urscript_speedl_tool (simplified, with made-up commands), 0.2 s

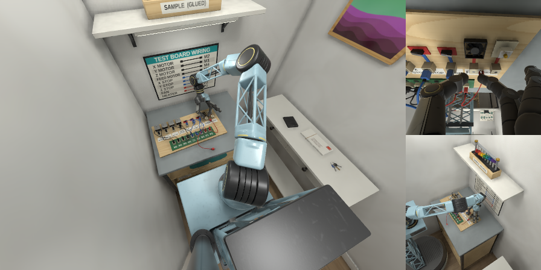R 24 835 723, 24 84 -49, 92 -3 40, 19, tips 0 -23 175, 30 113 166, 0 19 177, -30 114 165. Base. Camera 899, 0 84 54, 100 0 0

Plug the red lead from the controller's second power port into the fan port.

speedl(in_tool([-0.015, 0.003, -0.003, 0.07, 0.16, -0.05]), a=5)
rq_move(223)
set_thumb([0.000, 0.000, 0.000])
set_index([0.000, 0.024, -0.022])
set_middle([0.000, 0.005, 0.005])
set_ring([0.000, 0.018, -0.015])
set_base([0.000, 0.000, 0.00])
